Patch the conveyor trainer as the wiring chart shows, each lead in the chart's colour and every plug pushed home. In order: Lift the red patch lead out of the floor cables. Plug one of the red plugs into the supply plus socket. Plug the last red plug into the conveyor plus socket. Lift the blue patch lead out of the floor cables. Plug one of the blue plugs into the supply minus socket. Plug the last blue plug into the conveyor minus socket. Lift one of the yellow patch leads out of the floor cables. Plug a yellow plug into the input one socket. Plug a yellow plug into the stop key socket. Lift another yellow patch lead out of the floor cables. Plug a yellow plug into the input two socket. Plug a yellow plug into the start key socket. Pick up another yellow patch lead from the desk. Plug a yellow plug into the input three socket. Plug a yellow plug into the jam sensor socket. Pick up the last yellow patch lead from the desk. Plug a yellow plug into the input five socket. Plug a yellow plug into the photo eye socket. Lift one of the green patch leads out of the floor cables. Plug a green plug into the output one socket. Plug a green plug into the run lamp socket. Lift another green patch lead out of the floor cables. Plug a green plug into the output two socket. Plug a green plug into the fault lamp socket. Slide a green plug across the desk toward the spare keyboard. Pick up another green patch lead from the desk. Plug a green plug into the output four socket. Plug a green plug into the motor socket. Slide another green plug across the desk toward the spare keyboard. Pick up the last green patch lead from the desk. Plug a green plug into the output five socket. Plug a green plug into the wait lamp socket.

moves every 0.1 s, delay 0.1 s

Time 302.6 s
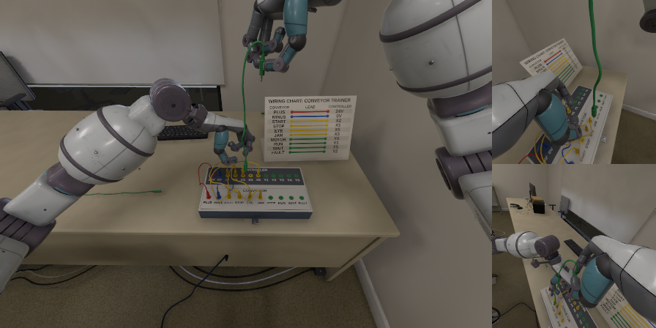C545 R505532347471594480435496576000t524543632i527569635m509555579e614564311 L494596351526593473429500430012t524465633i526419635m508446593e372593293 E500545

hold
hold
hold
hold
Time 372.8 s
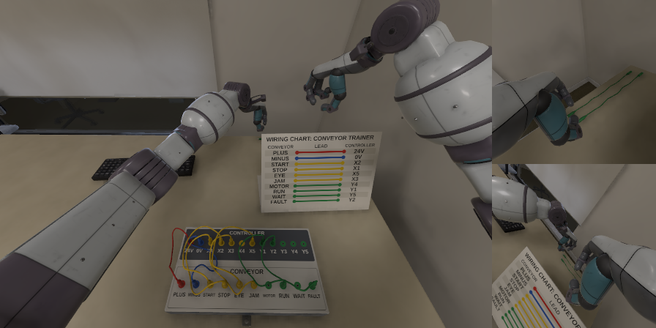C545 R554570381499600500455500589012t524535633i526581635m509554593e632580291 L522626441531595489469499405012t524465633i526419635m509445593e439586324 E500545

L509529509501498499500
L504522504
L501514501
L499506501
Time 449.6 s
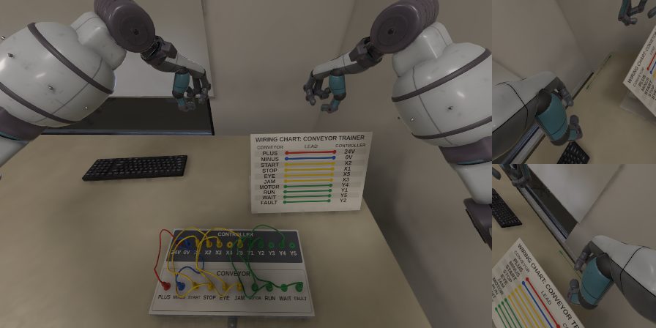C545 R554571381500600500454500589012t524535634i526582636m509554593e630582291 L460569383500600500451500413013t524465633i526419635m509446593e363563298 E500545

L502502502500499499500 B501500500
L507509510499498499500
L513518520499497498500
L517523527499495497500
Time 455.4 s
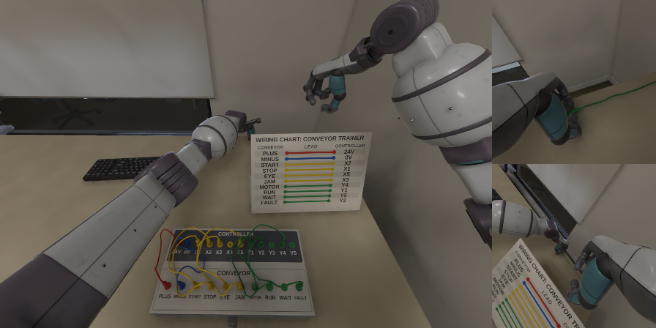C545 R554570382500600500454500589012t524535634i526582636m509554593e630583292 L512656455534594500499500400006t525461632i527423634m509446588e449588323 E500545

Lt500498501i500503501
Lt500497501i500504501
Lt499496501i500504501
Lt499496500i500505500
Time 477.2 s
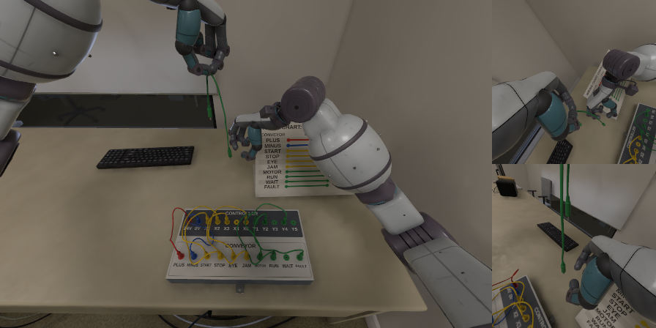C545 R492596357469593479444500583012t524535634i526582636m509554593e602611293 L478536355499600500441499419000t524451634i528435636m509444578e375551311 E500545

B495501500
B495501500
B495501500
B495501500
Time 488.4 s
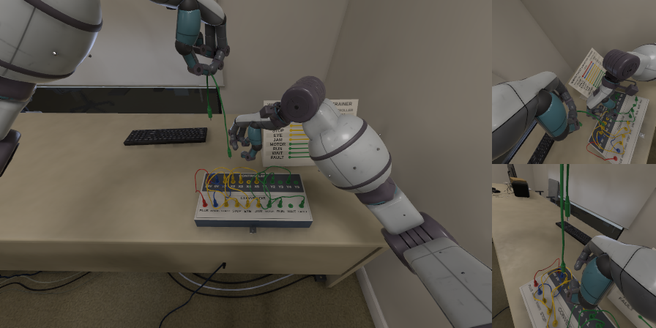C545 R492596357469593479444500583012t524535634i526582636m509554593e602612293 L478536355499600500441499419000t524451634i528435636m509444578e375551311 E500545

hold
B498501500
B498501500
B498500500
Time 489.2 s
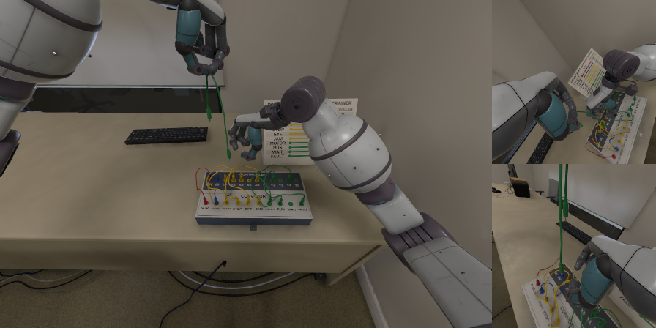C545 R492596357469593479444500583012t524535634i526582636m509554593e602612294 L478536355499600500441500419000t524451634i528435636m509444578e375551311 E500545

B499500500
B496501500
B494502500
B493502500
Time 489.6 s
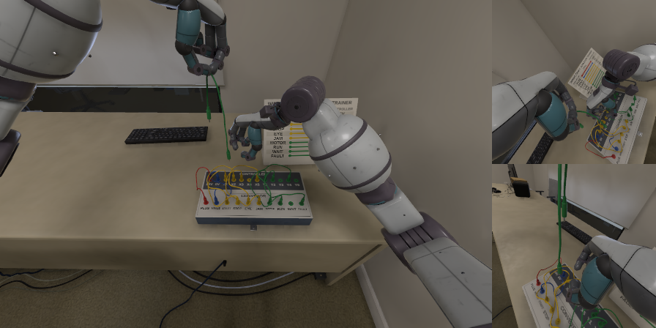C545 R492596357469593479444500583012t524535634i526582636m509554593e602611293 L478536355499600500441499419000t524451634i528435636m509444578e375551311 E500545

hold
hold
B499500500
hold
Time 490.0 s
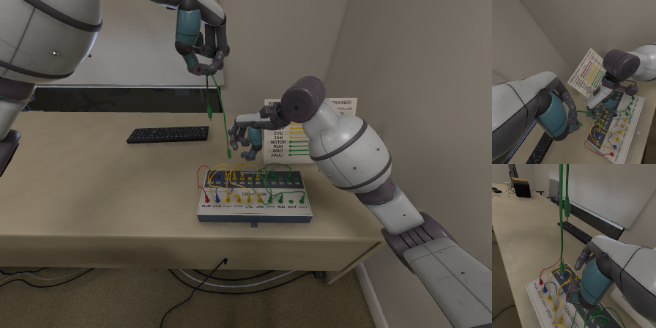C545 R492596357469593480444500583012t524535634i526582636m509554593e602612294 L478536355499600500441500419000t524451634i528435636m509444578e375551311 E500545

B497501500
B496501500
B495501500
B495501500
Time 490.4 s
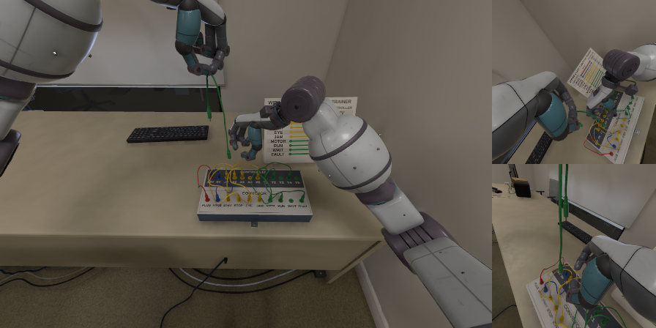C545 R492596357469593479444500583012t524535634i526582636m509554593e602612294 L478536355499600500441499419000t524451634i528435636m509444578e375551311 E500545

B495501500
B495501500
B496501500
B496501500
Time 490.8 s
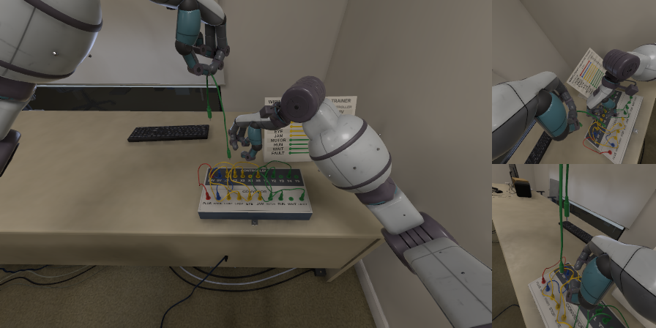C545 R492596357469593479444500583012t524535634i526582636m509554593e602612294 L478536355499600500441499419000t524451634i528435636m509444578e375551311 E500545

B496501500
hold
B498501500
hold
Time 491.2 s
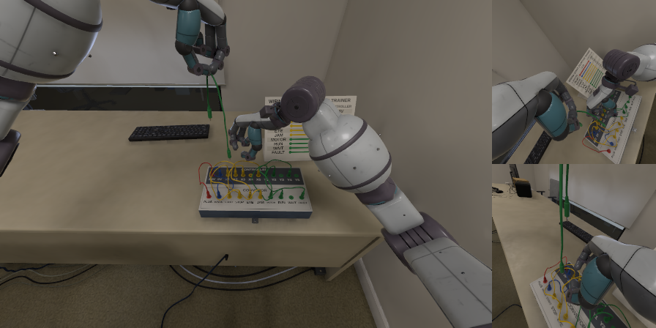C545 R492596357469593479444500583012t524535634i526582636m509554593e602612294 L478536355499600500441500419000t524451634i528435636m509444578e375551311 E500545

hold
hold
hold
hold
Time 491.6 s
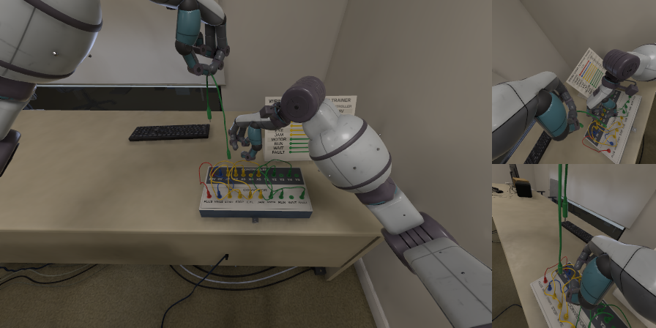C545 R492596357469593479444500583012t524535634i526582636m509554593e602612293 L478536355499600500441499419000t524451634i528435636m509444578e375551311 E500545

hold
hold
hold
hold
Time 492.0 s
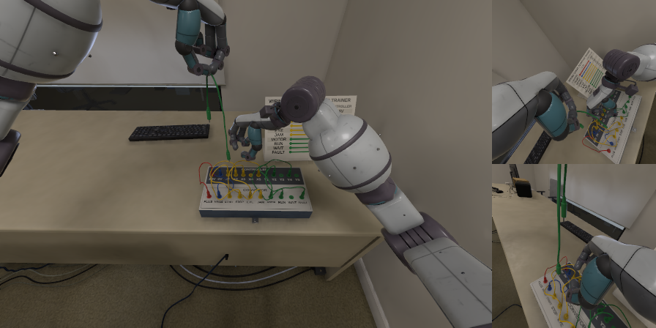C545 R492596357469593479444500583012t524535634i526582636m509554593e602612294 L478536355499600500441499419000t524451634i528435636m509444578e375551311 E500545

hold
hold
hold
hold
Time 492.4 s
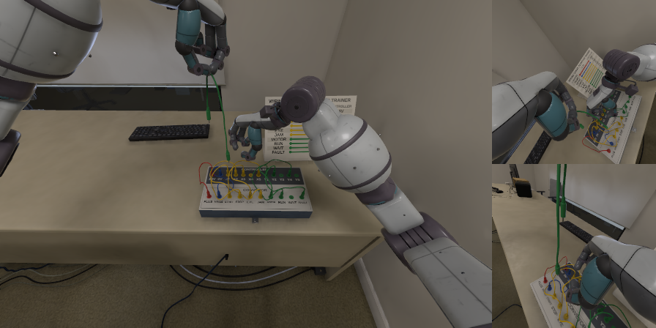C545 R492596357469593479444500583012t524535634i526582636m509554593e602611293 L478536355499600500441499419000t524451634i528435636m509444578e375551311 E500545

hold
R498500498
R495499496
R490498493501500499500
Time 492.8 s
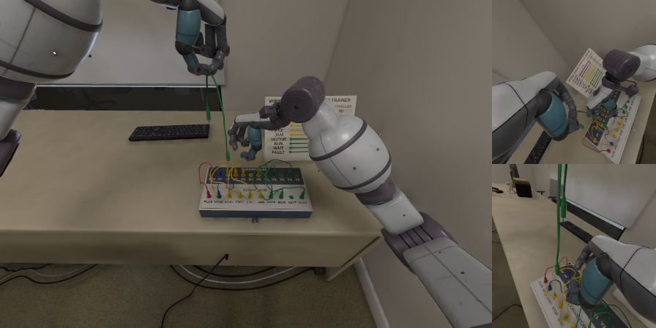C545 R492596357469593479444500583012t524535634i526582636m509554593e602612294 L478536355499600500441499419000t524451634i528435636m509444578e375551311 E500545

R486496491502500498500
R483496490502500498500
R484497490502500498500
R488498492
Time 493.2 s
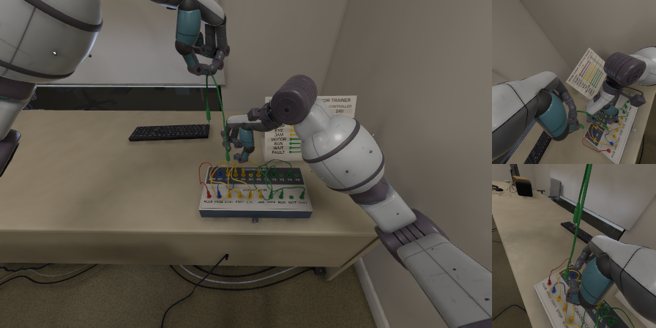C545 R485595353472594482444499583012t524535634i526582636m509554593e598611296 L478536355499600500441499419000t524451634i528435636m509444578e375551311 E500545

R493499494
R497499497
hold
hold
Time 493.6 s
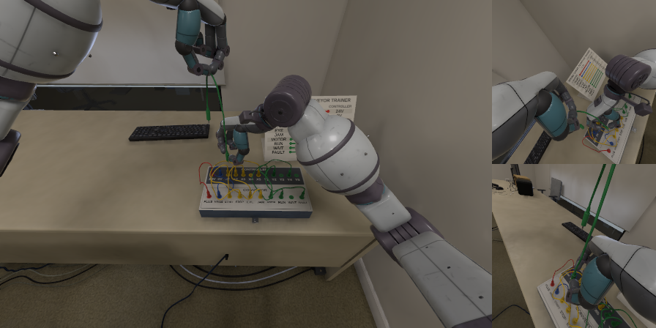C545 R484594351472594482444499583012t524535634i526582636m509554593e597611297 L478536355499600500441499419000t524451634i528435636m509444578e375551311 E500545

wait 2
R499500499t500503500i500496500
R499500497t500504500i500495500
R499500497i500495500
Rt500503500i500495500
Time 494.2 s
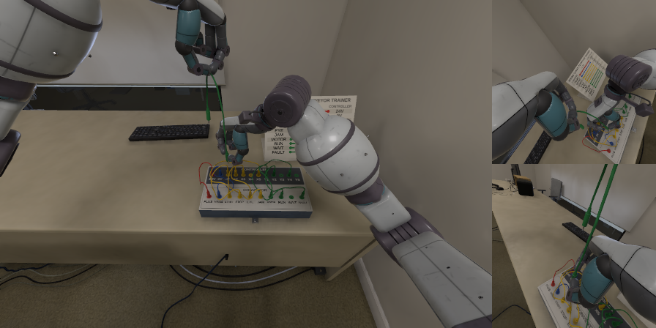C545 R483594350472594482444499583007t524538634i526577636m509554593e597612297 L478536355499600500441499419000t524451634i528435636m509444578e375551311 E500545

Ri501495500
Rt500502500i501495500
Rt500503500i501495500
Rt500504500i500495500
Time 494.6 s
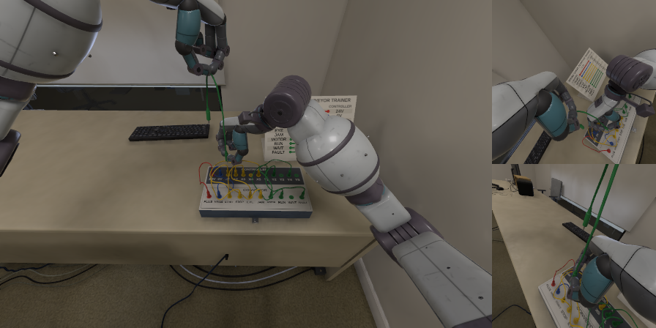C545 R483594350472594482444499583002t524541634i527572636m509554593e597612297 L478536355499600500441499419000t524451634i528435636m509444578e375551311 E500545

Rt500505500i500495500
Rt501502498i501497498m500500499
Rt501506496i501493495m500500496
Rt502511494i502489493
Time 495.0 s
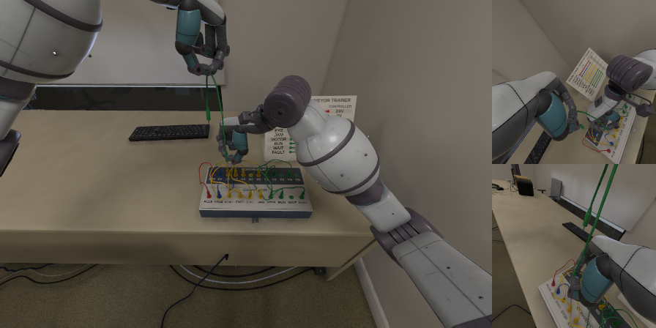C545 R483594350472594482444499583000t524542633i527569635m509555591e597612297 L478536355499600500441499419000t524451634i528435636m509444578e375551311 E500545

Rt501512494m500500496
Rt501513494i502489494m500500496
Rm500500496
Rt502512495i502488494m500500496
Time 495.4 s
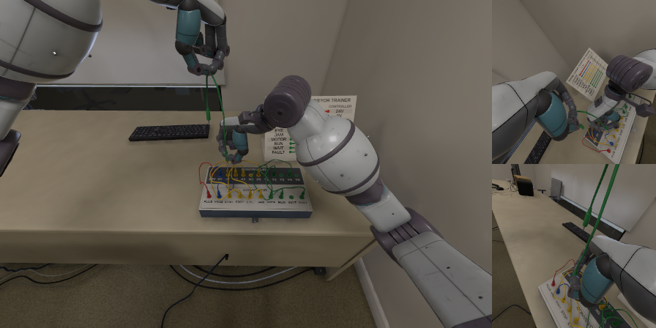C545 R483594350472594482444499583000t523543633i527568635m509555586e597612297 L478536355499600500441499419000t524451634i528435636m509444578e375551311 E500545

Rm500500496
R502498500 L500501500
R506495500m500500496 L501502501499500499500
R511489499501499500500 L501503501499500498500
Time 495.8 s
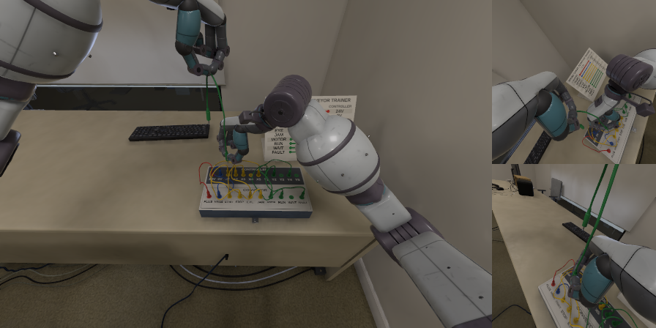C545 R484593350472594482444499583000t523543633i527568636m509555581e597611297 L478536355500600499441499419000t524451634i528435636m509444578e375551311 E500545

R517484498501498500500 L502504502498500497500
R524477498500498501500m500501498 L503507502497500496500
R529472498500497501500 L505509502497500495500
R533468498500497501500 L507512502496500494500
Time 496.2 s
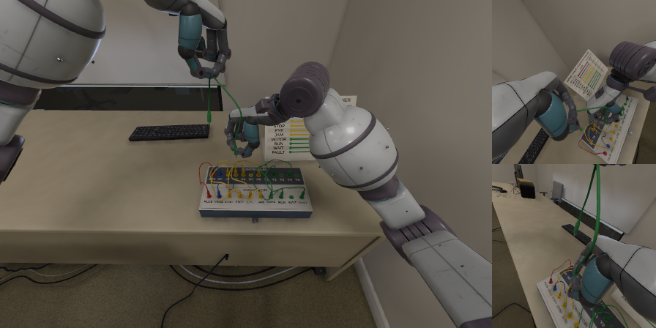C545 R492586350471594483442498582000t523543633i527568636m509555579e602608297 L480538355504600496441499419000t524451634i528435636m509444578e375554311 E500545

R536465497500496501500 L509514501496500494500
R534462497499496501500 L511518501495500493500
R530459497499497501500 L513520500495500492500
R522457499500498501500 L514522499494500492500
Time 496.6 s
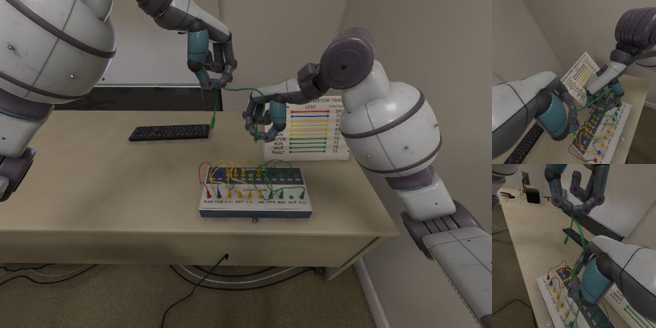C545 R507569348471594481438496578000t523543633i527568636m509556578e611599297 L485546355515598489441500419000t524451634i528435636m509444578e375563309 E500545

R513455499500498500500 L515522498495500492500
R504453499499498500500 L516521498496500493500
R497452500 L515519497496500494500
R492454500e490465524 L513517497496500495500
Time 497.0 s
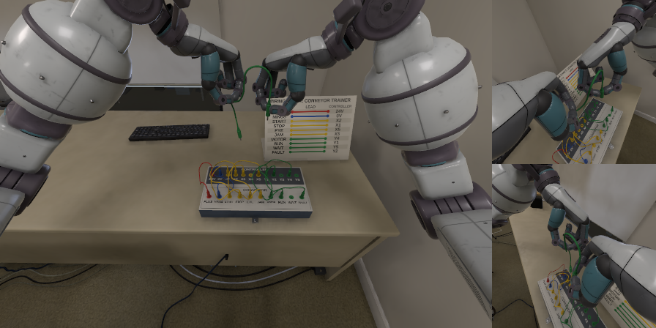C545 R510552348470594481436496577000t523543633i527568636m509556578e612590303 L491553354524596483441500419000t524451634i528435636m509444578e377570308 E500545

R490458500e499458519 L511515497497500496500
R491465500e500463515 L509512497498500497500
R494472500e498475511 L508509497498500497500
R495482500 L506506499
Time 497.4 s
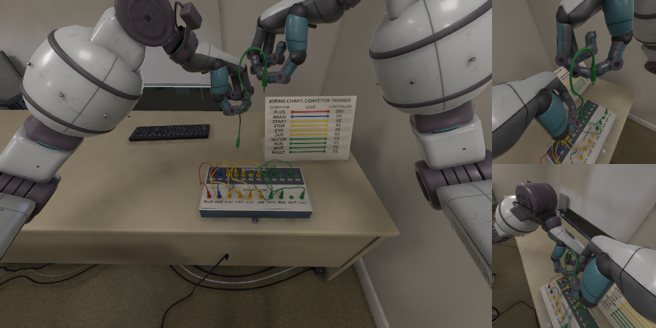C545 R507535348471594480436496577000t523543633i527568636m509556578e609572313 L496559353529593478441500419000t524451634i528435636m509444578e378576307 E500545

R497489501 L503504500
L501502500500500499500
hold
hold
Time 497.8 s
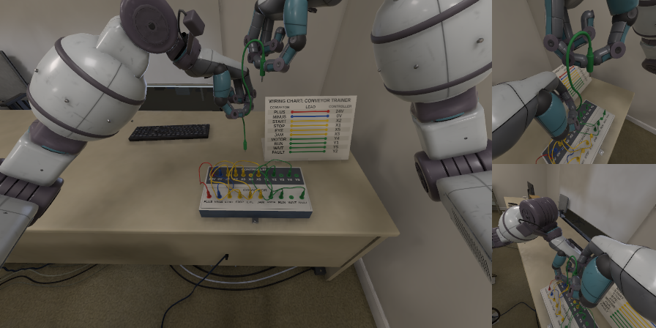C545 R506532348471594480436496577000t523543633i527568636m509556578e608570314 L497560353530593478441500419000t524451634i528435636m509444578e379577307 E500545

hold
R500500500
hold
hold
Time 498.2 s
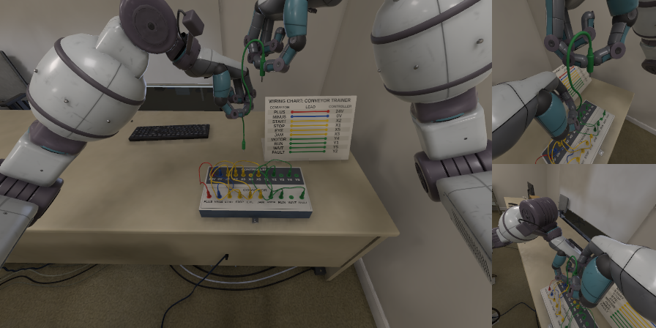C545 R506532348471594480436496577000t523543633i527568636m509556578e608570314 L497560353531593478441500419000t524451634i528435636m509444578e379578306 E500545

hold
hold
Lt500501499i500498499m500501504
Lt500509500i499489500m500502509
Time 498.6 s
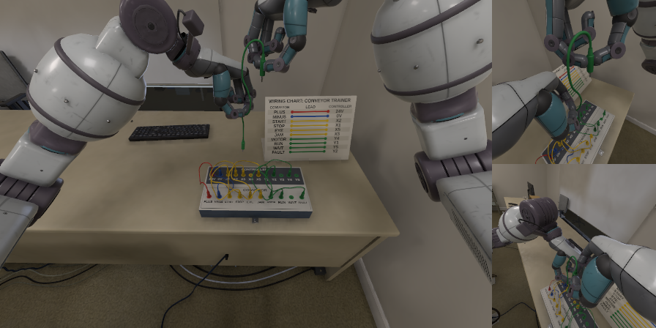C545 R506532348471594480436496577000t523543633i527568636m509556578e608570314 L497560353531593478441500419000t524451634i528434636m509444579e379578306 E500545

Lt500513500i498485500m500500508
Lt500512500m499501509
Lm499500507
hold
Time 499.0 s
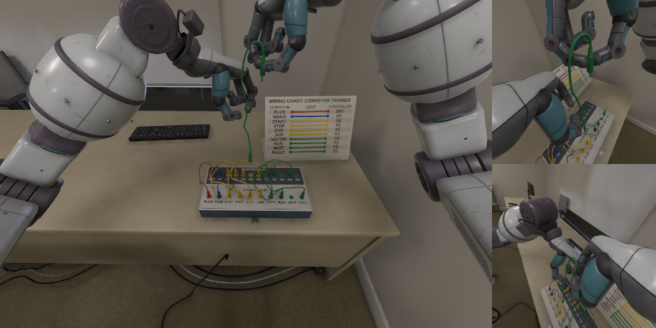C545 R506532348471594480436496577000t523543633i527568636m509556578e608570314 L497560353531593478441500419010t524463633i526420636m508446590e379578306 E500545

hold
hold
hold
L500503500
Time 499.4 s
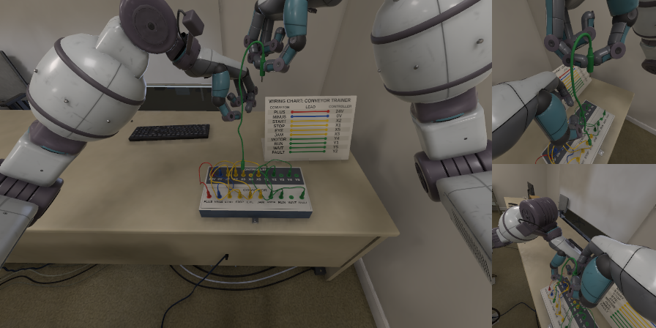C545 R506532348471594480436496577000t523543633i527568636m509556578e608570314 L497560353531593478441500419012t524465633i526419636m508446593e379578306 E500545

L500509500
L499516499
L497525499
L496533498
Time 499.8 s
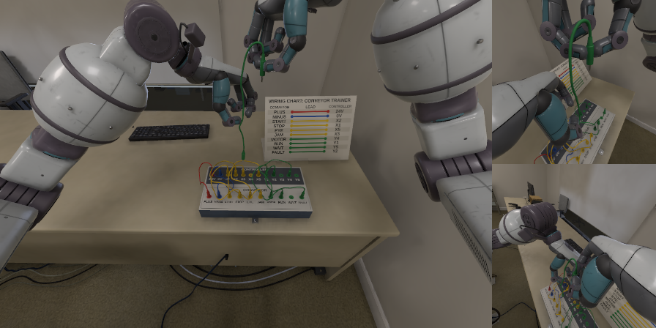C545 R506532348471594480436496577000t523543633i527568636m509556578e608570314 L496566352530593478441500420012t524465633i526419636m508446593e377581304 E500545

L495540498
L495542498
L496543498500500501500e489517481
L496541498
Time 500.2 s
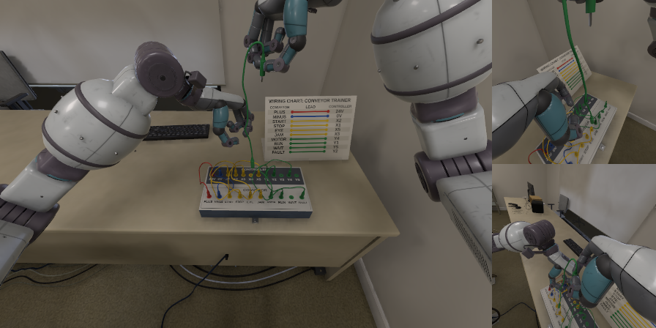C545 R506532348471594480436496577000t523543633i527568636m509556578e608570314 L495581352530593478441500420012t524465633i526419636m508446593e374588298 E500545

L497536498
L497529498
L497520499
L498512500501499500500
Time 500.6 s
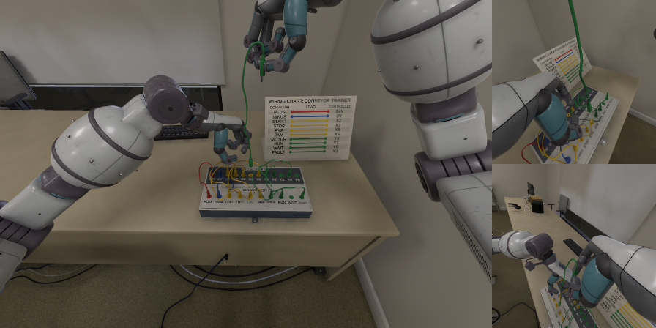C545 R506532348471594480436496577000t523543633i527568636m509556578e608570314 L493595351530593477441500420012t524465633i526419636m508446593e371594291 E500545

hold
hold
hold
hold
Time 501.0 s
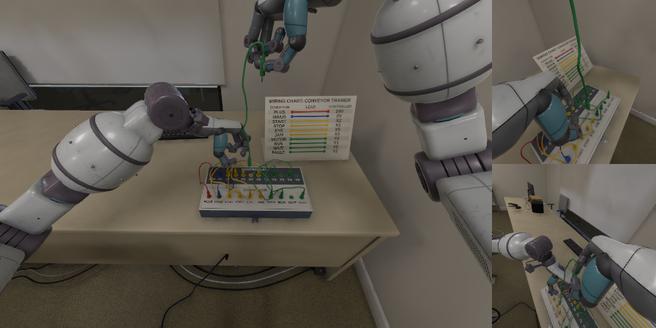C545 R506532348471594480436496577000t523543633i527568636m509556578e608570314 L493597351530593478441500419012t524465633i526419636m508446593e370595290 E500545

hold
hold
hold
hold
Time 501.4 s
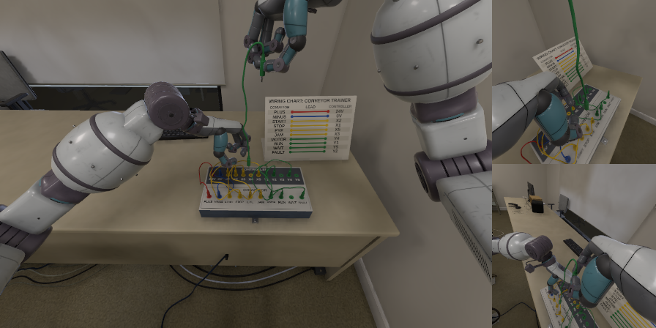C545 R506532348471594480436496577000t523543633i527568636m509556578e608570314 L493597351530593478441500419012t524465633i526419636m508446593e370595290 E500545

hold
hold
hold
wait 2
L502500499
